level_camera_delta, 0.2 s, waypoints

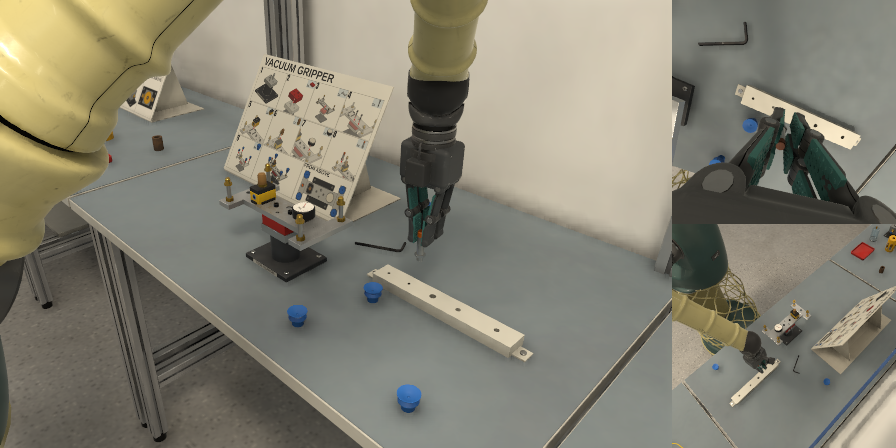R 140 443 782, 0 100 0, 78 0 -62, 11. Camera 576, 0 48 87, 100 1 0

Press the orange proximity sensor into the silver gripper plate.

R465463524499484500489
